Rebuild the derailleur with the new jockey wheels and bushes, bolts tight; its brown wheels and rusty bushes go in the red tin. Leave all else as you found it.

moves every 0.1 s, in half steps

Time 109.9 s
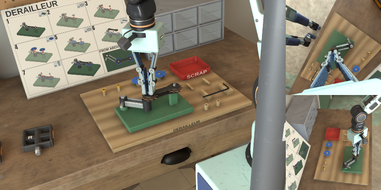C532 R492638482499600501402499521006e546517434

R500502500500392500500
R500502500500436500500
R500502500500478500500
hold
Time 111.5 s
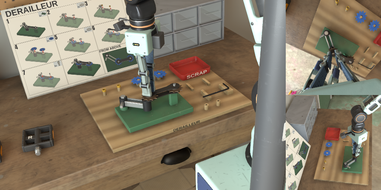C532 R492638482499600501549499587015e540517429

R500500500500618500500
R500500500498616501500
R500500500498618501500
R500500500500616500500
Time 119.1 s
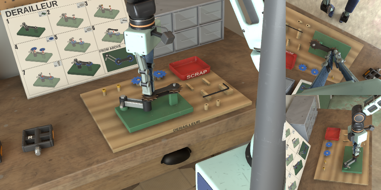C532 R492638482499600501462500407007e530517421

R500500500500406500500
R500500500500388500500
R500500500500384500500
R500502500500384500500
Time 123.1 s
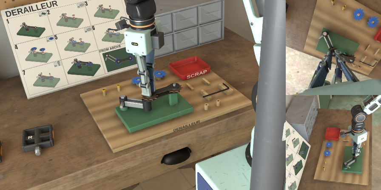C532 R492638482499600501555500584015e540516429

R500500500500612500500
R500500500500612500500
R500500500500610500500
R500500500500612500500
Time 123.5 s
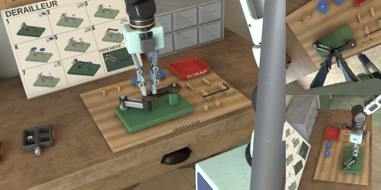C532 R492638482499600501599500514015e538516427

R500500500500608500500
R500500500500610500500
R500500500500610500500
R500500500500610500500
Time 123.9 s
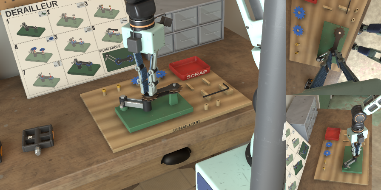C532 R492638482500600501576501435015e535517425

R500500500500610500500
R500500500500610500500
R500500500500610500500
R500500500500600500485
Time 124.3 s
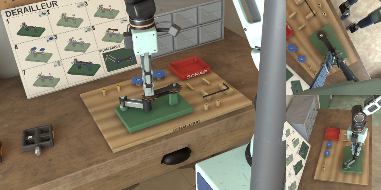C532 R492638482500600500503500400015e532517423

R500500500500566500500
hold
hold
R500500500500492500500
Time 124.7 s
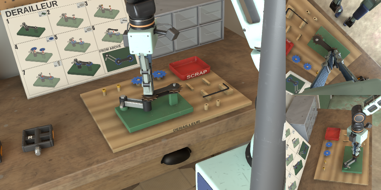C532 R492638482500600500485500401007e531517422

R500500500500454500500
R500500500500412500500
R500500500500390500500
R500500500500390500500
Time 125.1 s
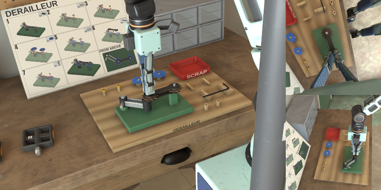C532 R492638482500600501549501413007e533517423

R500500500500388500500
R500500500500390500500
R500500500500390500500
R500500500498390501500
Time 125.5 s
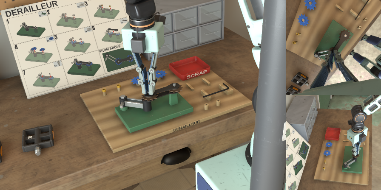C532 R492638482500600501598501479007e536516425

R500500500500392500500
R500500500500392500500
R500502500500388500500
R500502500500388500500
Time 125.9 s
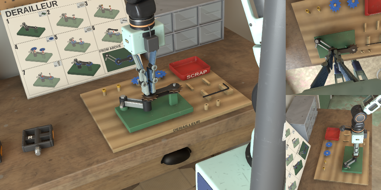C532 R492638482499600501581500558007e539516428

R500502500500388500500
R500502500500388500500
R500502500500388500500
R500502500500390500500
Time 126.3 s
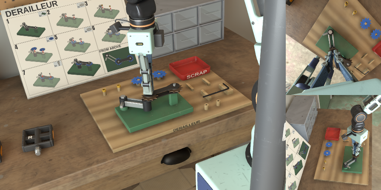C532 R492638482499600501510500599007e541517430

R500502500500390500500
R500502500500388500500
R500502500500390500500
R501502502500388500500
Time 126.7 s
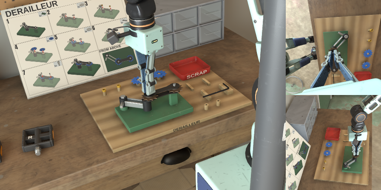C532 R492638482499600500433499574007e544517432

R500502500500388500500
R500502500500390500500
R500502500500390500500
R500502500500398500500e508500506
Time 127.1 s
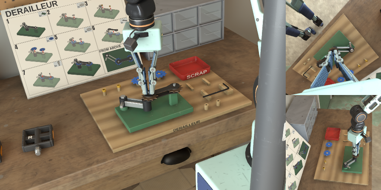C532 R492638482500600500400500500007e547518435

R500500500500436500500
R500500500500478500500
hold
hold
R500498500
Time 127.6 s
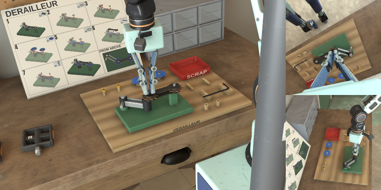C532 R492638482500600500402500481007e547518435

R500494500
hold
hold
hold
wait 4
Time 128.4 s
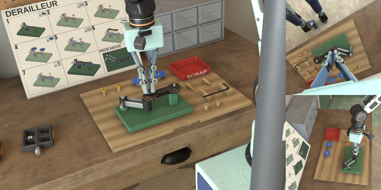C532 R492637482500600500402500481007e547517435

R500492500
R503484501500502500500
R509478501500518500500
R518478502500540500500
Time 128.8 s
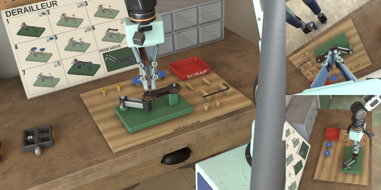C532 R493634482500600500400500491007e548516433

R533486503500566500500
R544496506500588500500
R545500507500596500500
R546500505499596498500
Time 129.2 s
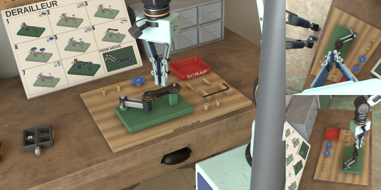C532 R503632483499600501416499555007e550514427

R546498505499598498500
R548500504499598498500
R547500507500598500500
R547500507500598500500
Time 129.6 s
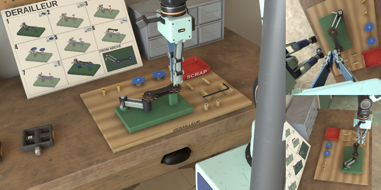C532 R513632485499600501477499597007e552513423

R549500506499600498500
R549502506499596498500
R544504506499594498500
R542508506500590500500
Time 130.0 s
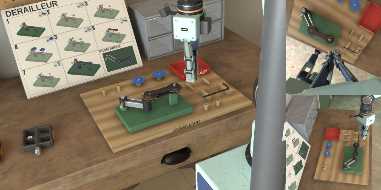C532 R524633486500600500549500587007e554512421

R542530506502588499500
R540552505501582497500
R533562503499570498500
R522556503500548500500
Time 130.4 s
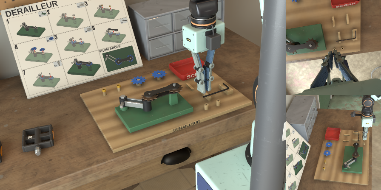C532 R532644487500600500588500547007e553513426

R511542500502524499500
R503530501502508499500
R500516500
hold
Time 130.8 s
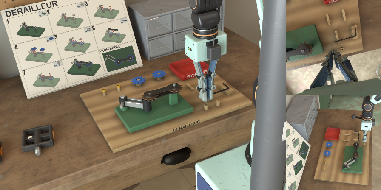C532 R533650487500600501591499541007e552515430

hold
hold
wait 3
R500506500
R500512500
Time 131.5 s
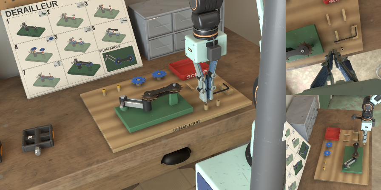C532 R533651487500600501591499541007e551515431

R499512498
R499508498
R500506500
R501506502
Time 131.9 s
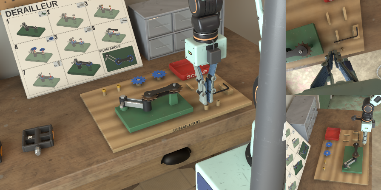C532 R533652487500600501591499541007e551516432

hold
R500500500
hold
hold
hold
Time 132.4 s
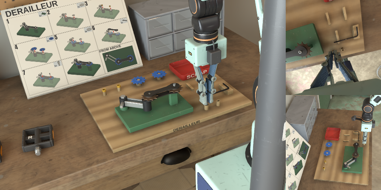C532 R533653487500600501591499541007e551516432

R500506500
R500512500
R500510500
R500506500
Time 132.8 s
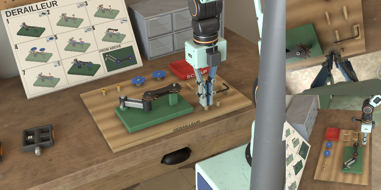C532 R533654487500600501591499541007e550516434

hold
hold
hold
R500500500501500502510
hold
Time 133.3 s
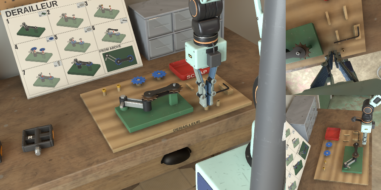C532 R533655487500600501591500541009e551516434

hold
hold
hold
hold
R500488500
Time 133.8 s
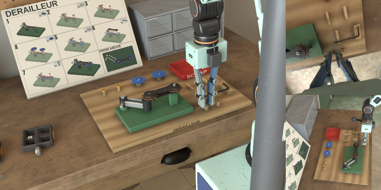C532 R533655487500600501591500541017e551516434

R500476500
R499464498500504500500
R496456499500514500500
R486456503497546499500
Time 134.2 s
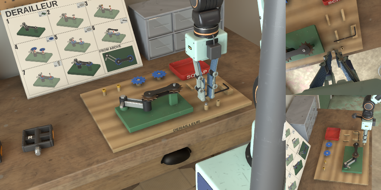C532 R532647487499600501593500537017e552514428

R479456505498578501500
R472456506500592500500
R473458503500594500500
R473464503500592500500
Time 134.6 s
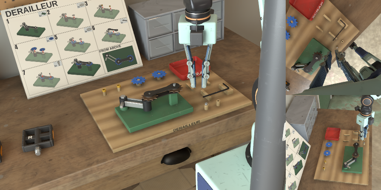C532 R527637488500600501596501472017e551513423

R474474505498588501500
R472484506498592501500
R472496504500594500500
R472500504500598500500
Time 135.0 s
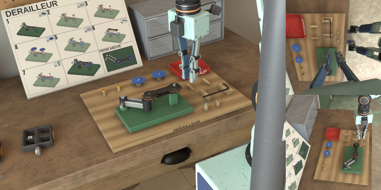C532 R521634489500600501556501417017e549513422

R472502504500598500500
R472500506500596500500
R474500505500594500500
R474500505500594500500
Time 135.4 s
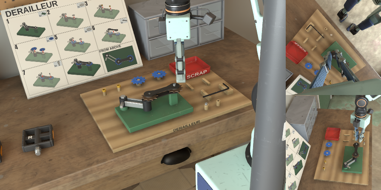C532 R515634490500600500484500401017e545514424

R476500504500586500500
R482506502500564500500
R488510502501536502500
R496506501501516502500
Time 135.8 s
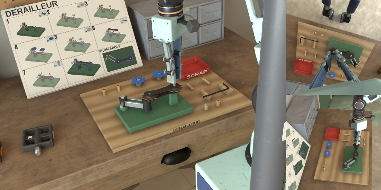C532 R510635490499600500441500420017e542515425

hold
hold
hold
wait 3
R500508500
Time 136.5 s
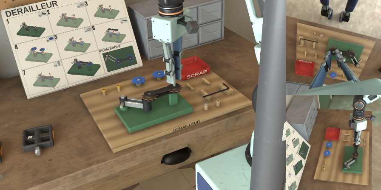C532 R510635490499600500439500421017e542515425

R500516500
R500516500
R499512498
R499508498
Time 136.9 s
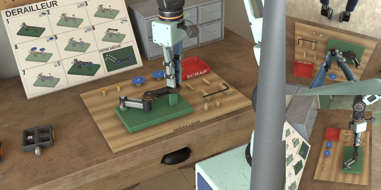C532 R510638490499600500439500421017e540515426

hold
hold
R500500500500500500483
hold
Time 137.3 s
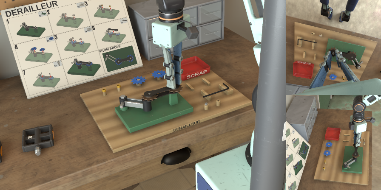C532 R510638490499600500439500421015e540516426

hold
R500500500
hold
hold
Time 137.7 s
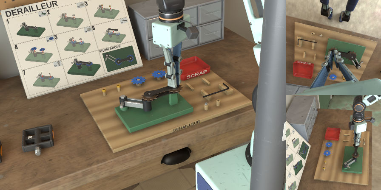C532 R510638490499600500439500421007e540516426

R500500500500450500500
R500500500502400499500
R500500500502384499500
R500500500500382500500
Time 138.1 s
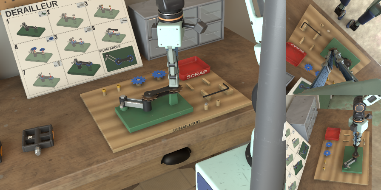C532 R510638490500600501494501400007e542515427

R500500500498384501500
R500500500500384500500
R500500500500384500500
R500500500500382500500
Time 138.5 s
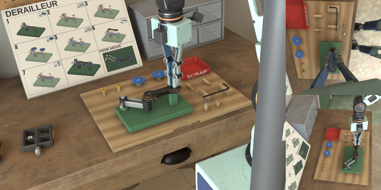C532 R510638490499600501574501433007e545515429

R500500500500382500500
R500500500500382500500
R500500500500384500500
R500500500500382500500
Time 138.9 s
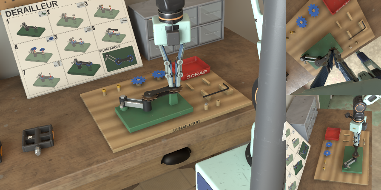C532 R510638490499600501599500515007e547515430

R500500500500382500500
R500500500500382500500
R500500500500384500500
R500500500500382500500
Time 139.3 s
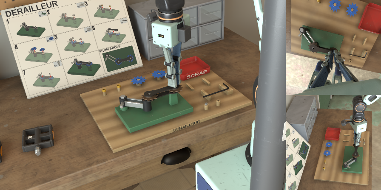C532 R510638490500600500550500587007e550516432

R500500500500382500500e521502512
R500500500500382500500
R500500500501382502500
R500500500501384502500
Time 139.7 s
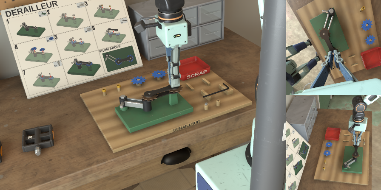C532 R510638490500600500463499593007e554516434

R500500500500384500500
R500500500500384500500
R500500500500380500500
R500500500500390500500
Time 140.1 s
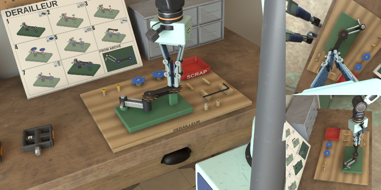C532 R510638490500600500404500528007e557517436

R500500500500434500500
hold
R500500500500496500500
hold
